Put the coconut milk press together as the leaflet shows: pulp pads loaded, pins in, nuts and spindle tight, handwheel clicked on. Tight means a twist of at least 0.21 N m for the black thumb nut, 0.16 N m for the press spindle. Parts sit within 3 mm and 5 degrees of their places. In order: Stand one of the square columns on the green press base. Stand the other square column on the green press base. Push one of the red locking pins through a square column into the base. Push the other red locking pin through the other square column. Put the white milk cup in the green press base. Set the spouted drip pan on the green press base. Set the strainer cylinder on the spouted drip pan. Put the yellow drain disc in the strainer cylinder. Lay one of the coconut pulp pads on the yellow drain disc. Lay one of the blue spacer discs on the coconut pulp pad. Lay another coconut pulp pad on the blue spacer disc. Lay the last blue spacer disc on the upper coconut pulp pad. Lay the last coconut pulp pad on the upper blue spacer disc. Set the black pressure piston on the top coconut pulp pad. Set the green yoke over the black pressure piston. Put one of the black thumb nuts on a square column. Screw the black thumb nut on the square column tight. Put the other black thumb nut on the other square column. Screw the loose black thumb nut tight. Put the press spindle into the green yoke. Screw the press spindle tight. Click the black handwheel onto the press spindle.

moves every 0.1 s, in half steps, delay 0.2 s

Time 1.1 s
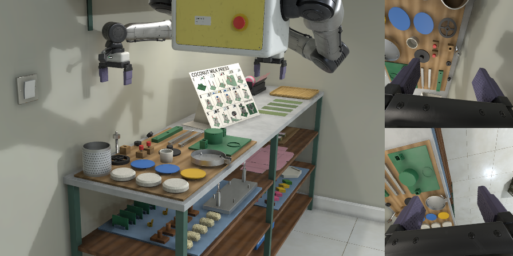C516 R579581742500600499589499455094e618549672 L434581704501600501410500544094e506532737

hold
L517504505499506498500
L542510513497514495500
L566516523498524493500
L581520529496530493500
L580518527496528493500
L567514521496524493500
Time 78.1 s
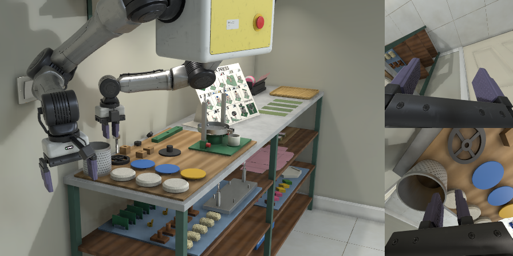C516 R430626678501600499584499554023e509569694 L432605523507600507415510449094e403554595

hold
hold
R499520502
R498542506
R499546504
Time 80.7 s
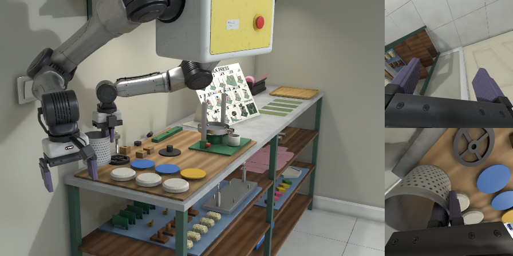C516 R428631678502600499583499556006e506569691 L432605523507600507415510449094e403554595

R498496506
R496486530499494502500
R495476559499488502500
R507468584500482500500
R521462594500478500500
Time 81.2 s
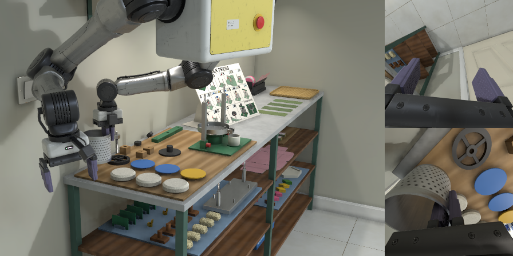C516 R428629682501600499581499558006e506569692 L432605523507600507415510449094e403554595

R537462596499478502500
R548464593499478502500
R556466589500478500500e555470558
R559468585500480500500e558468556
R565470583500480500500
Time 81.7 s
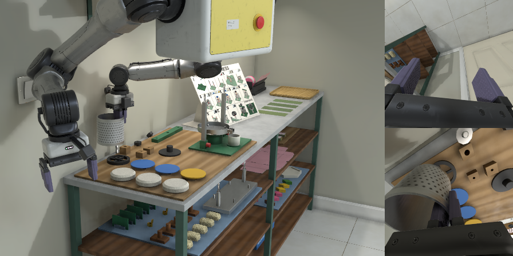C516 R437619707501600499568500574006e515562707 L433605523507600507415510449094e403554595

R572472581500478500500
R575472577500478500500
R576474575500480500500
R577478571498480499500
R579478570498478499500
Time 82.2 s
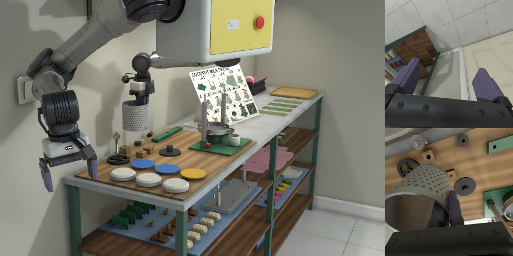C516 R457611730501600500551499586006e534554720 L432605523507600507415510449094e403554595

R581480569499478502500
R586484568500478500500e571464520
R589488564500478500500e568464516
R589490564500480500500e568466509
R592494561500480500500
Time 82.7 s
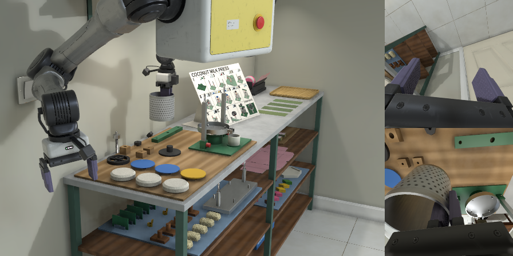C516 R480606749501600500531500595006e553545727 L433605523507600507415510449094e403554595

R595500557500478500500
R596506552500478500500
R598512546500478500500
R598524536500478500500
R594536526500480500500
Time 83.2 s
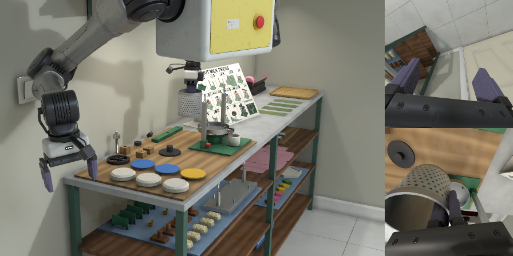C516 R506607765501600501511499599006e572538728 L432605523507600507415510449094e403554595

R577542514500482500500
R553540503500486500500
R527524501
R508506500498498499500
hold
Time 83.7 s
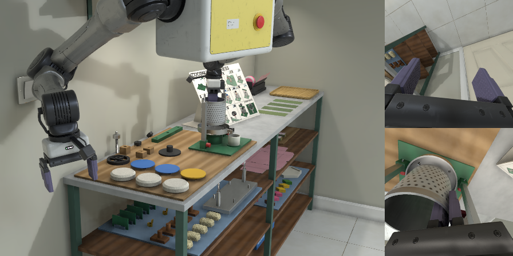C516 R526617770500600501494499600006e583535725 L432605523507600507415510449094e403554595

hold
R498510499
R498522499
R501526498
R500520500
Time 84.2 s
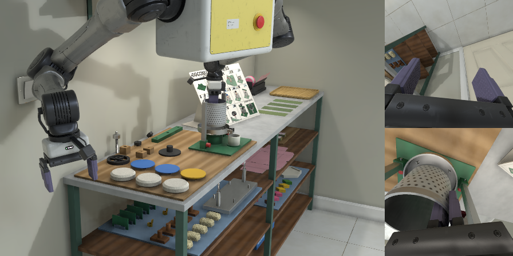C516 R526619770501600501494500600006e583536725 L432605523507600507415510449094e403554595

R501518502
R499516502
R500510500
R500502500
R500502500500500500500
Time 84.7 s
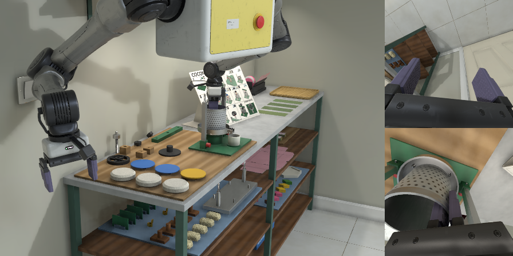C516 R526624770501600500494500600006e580540724 L432605523507600507415510449094e403554595

hold
R500502500500500500515
R500502500500500500514
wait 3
R501502498
R500496500
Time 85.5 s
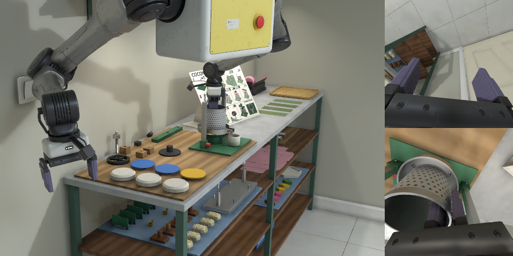C516 R526625770501600500494500600017e580540724 L432605523507600507415510449094e403554595

R500472500
R501446498500500500540
R502430484500500500540
R502428461500500500540
R503446431500500500540
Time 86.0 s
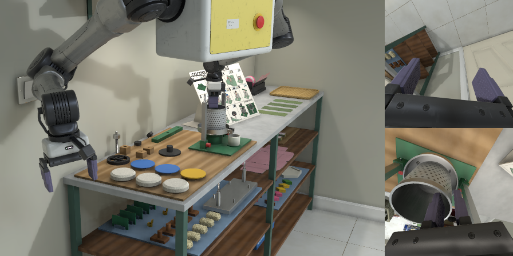C516 R526617769501600500494500600020e582537724 L432605523507600507415510449094e403554595

R508468407500500500540
R511490393498500499540
R512506389498500499540
R512520389498500499540
R514528390498500501534e517494492
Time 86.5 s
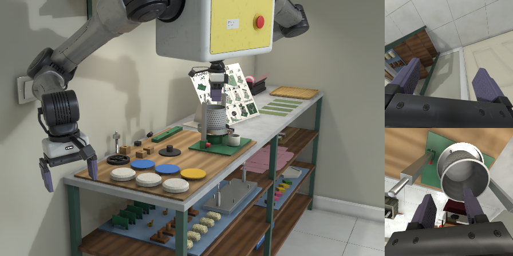C516 R528606747501600501494499600055e595526723 L432605523507600507415510449094e403554595

R513532394e510500494
R510532397500500500500
R504538396
R502542397
R501544399
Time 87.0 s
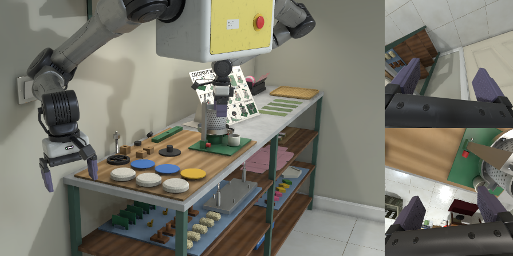C516 R531614717501600501494499600093e599525720 L432605523507600507415510449094e403554595

R499548401
R494552403
R487552406
R480554408
R471558412
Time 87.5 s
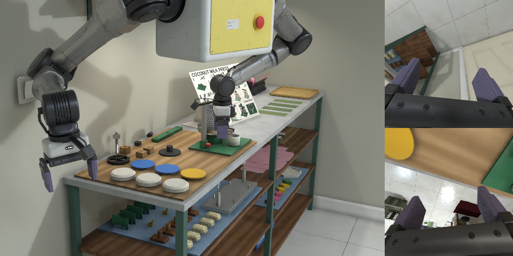C516 R530628690501600501494499600093e596540716 L432605523507600507415510449094e403554595

R457560419
R446556428
R443544448
R450532469
R471516486
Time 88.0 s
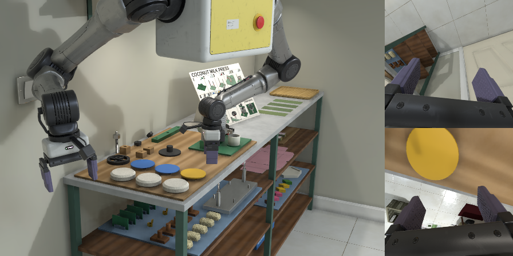C516 R519643668501600501494500600093e585564705 L432605523507600507415510449094e403554595

hold
hold
hold
R498520499
R496540499
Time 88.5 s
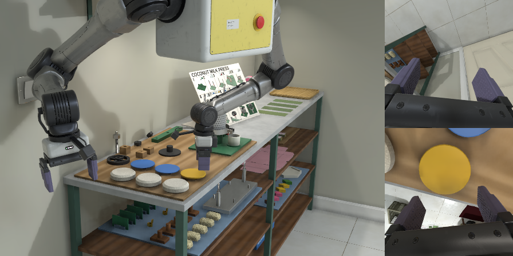C516 R514646665501600501494499600093e579570701 L432605523507600507415510449094e403554595

R492544498
R486536498e477514492
R476522498
R465508499
R469502498
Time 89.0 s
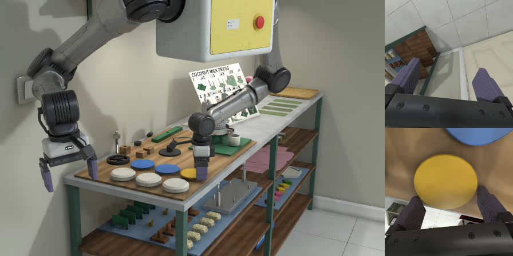C516 R511656665501600501494500600093e575573698 L433605523507600507415510449094e403554595

R477500500
R490500499
hold
hold
R500500500500498500487
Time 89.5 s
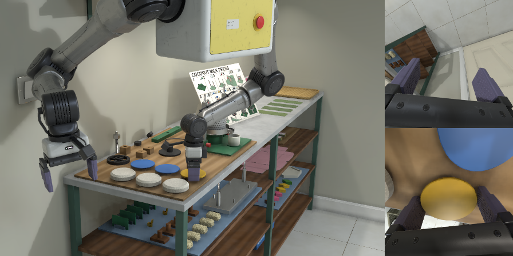C516 R505656664501600501494499600093e570576697 L432605523507600507415510449094e403554595

hold
R500500500500500500500
hold
hold
hold
R500490500
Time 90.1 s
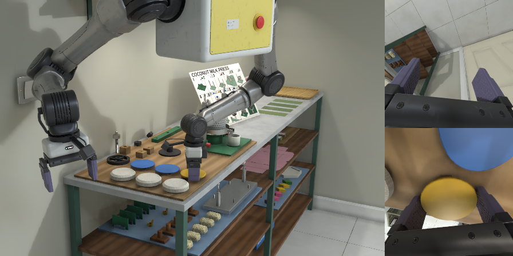C516 R505656664501600501493499600089e570576697 L432605523507600507415510449094e403554595

R499472502
R499462502
R498462501
R498472499
R500488500
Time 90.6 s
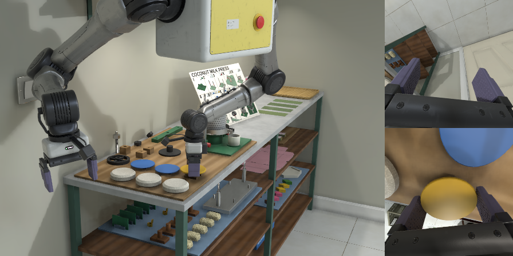C516 R505651665501600501493500600088e571574699 L432605523507600507415510449094e403554595

R500498500
hold
hold
R505472514
R511444530
R522428551
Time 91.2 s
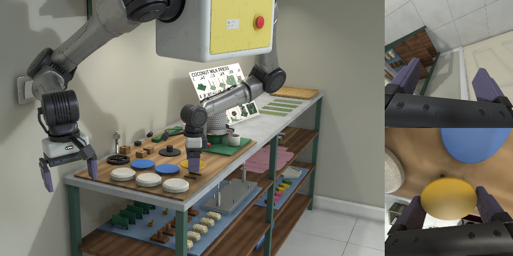C516 R505647665501600501493499600088e571573700 L432605523507600507415510449094e403554595

R530426561
R537432572
R542440579
R544448584
R542454585
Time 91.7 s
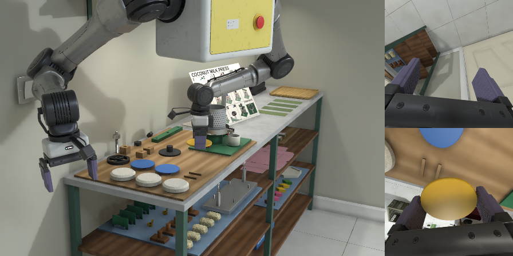C516 R511629678501600501493499600088e581559711 L432605523507600507415510449094e403554595

R542458587
R543462590
R543468596501500498500
R543472598
R539476599
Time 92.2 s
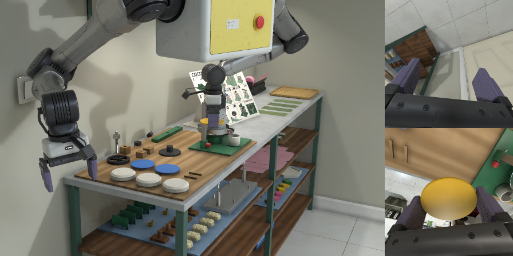C516 R523617702501600501493500600088e595537718 L432605523507600507415510449094e403554595

R534480600
R528486600
R521490603
R508494605
R492502603
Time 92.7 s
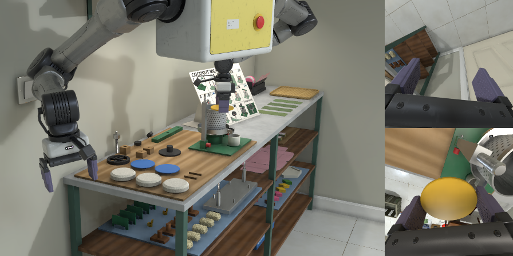C516 R534611730502600500493500600088e601522720 L432605523507600507415510449094e403554595

R468510591e457536516
R454514575e446540519
R462518544
R481520516
R495514503502500499490
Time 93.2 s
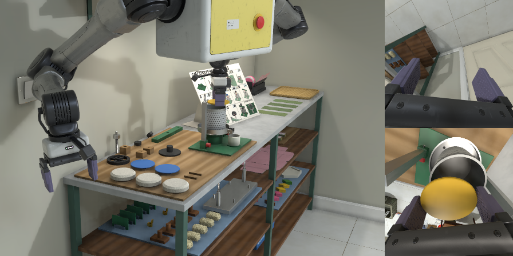C516 R529612756502600500493500600088e592528723 L432605523507600507415510449094e403554595

hold
R498500499500500500500
hold
hold
hold
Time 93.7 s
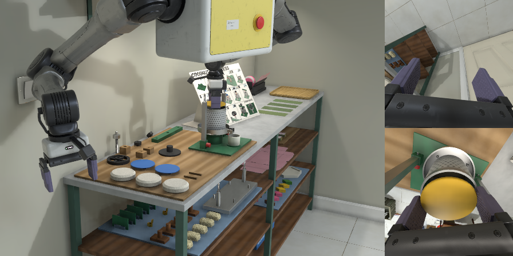C516 R527614758502600501493499600088e589531724 L432605523507600507415510449094e403554595

R498506499499500502500
R498510501499500502514
hold
hold
R502500501
hold
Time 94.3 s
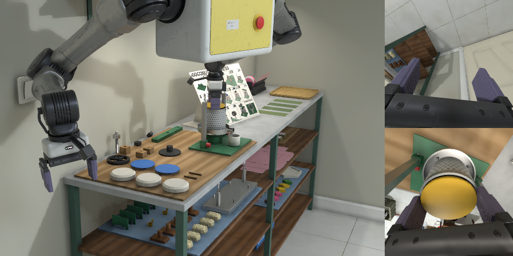C516 R526616758501600501493499600093e589532724 L432605523507600507415510449094e403554595

hold
hold
R488480505
R473458509
R444452510
R421460500
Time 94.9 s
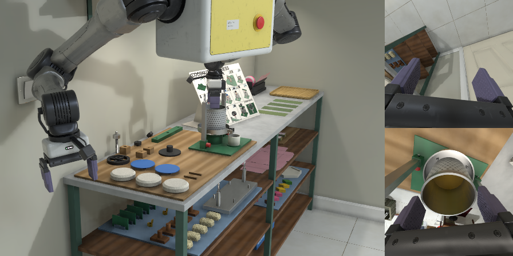C516 R525613759501600501493499600094e589532724 L433605523507600507415510449094e403554595

R411472477
R417486452
R429502432
R440512420
R452520413
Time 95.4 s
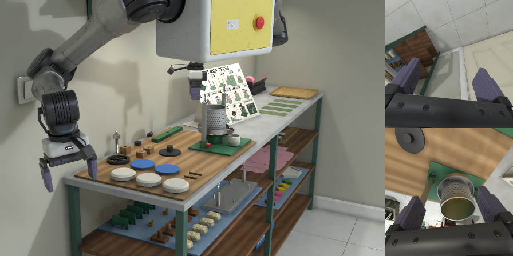C516 R504605753501600501493499600094e578536727 L432605523507600507415510449094e403554595

R459524411
R464526408
R466528409
R472532410e472532487
R474534409
